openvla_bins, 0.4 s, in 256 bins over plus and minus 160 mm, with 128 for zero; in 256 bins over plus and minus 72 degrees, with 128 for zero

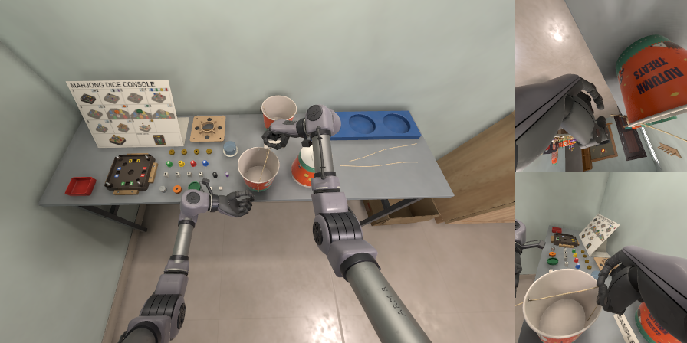R 45 -95 731, -39 55 74, -79 -61 4, 0, tips 13 43 109, 21 49 110, 5 45 62, -12 43 56, -28 40 50. L -15 91 733, 94 -33 -8, -27 -59 -76, 4, tips 15 -33 108, 22 -60 110, 5 -43 74, -11 -40 66, -27 -38 59. Base. Head 0 62. Camera 1596, 0 -47 -88

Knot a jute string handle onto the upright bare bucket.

130 121 122 128 128 128 0 128 128 128 128 128 128 128 128 128 128 128 128 128 128 128 128 128 128 128 128 128 10 128 128 128 128 128 128 128 128 128 128 128 128 128 128 128 128 128 128 128 128
